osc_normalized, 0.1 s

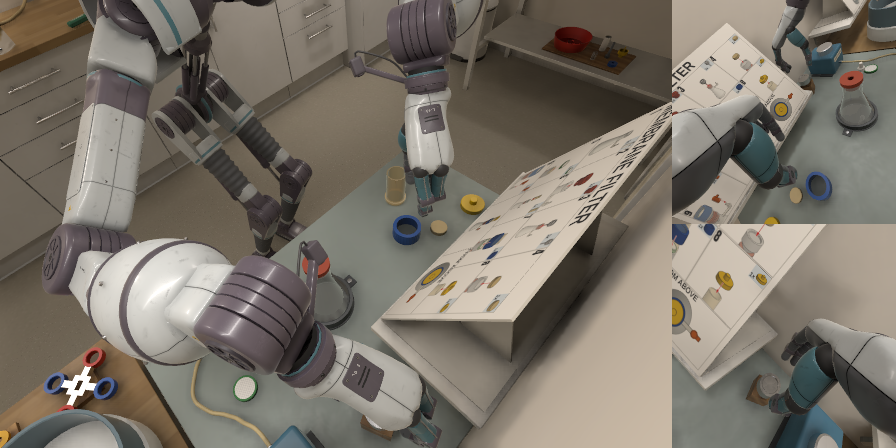R 805 -550 988, 0 1 -100, 100 5 0, 69, tips 21 13 153, 30 103 155, 6 103 155. L 714 -225 1025, -1 1 -100, -64 76 1, 33, tips 21 -21 153, 22 -95 155, 9 -54 93. Camera 848 -641 1525, -37 47 -80, 86 51 -9

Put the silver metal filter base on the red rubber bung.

[0.001, 0.002, -0.047, -0.013, 0.005, -0.015, -0.16, 0.000, 0.000, 0.000, 0.000, 0.000, 0.000, 0.000, 0.000, 0.000, 0.024, 0.051, -0.045, -0.005, -0.009, -0.036, 0.44, 0.000, 0.000, 0.000, 0.000, 0.000, 0.000, 0.000, 0.000, 0.000]
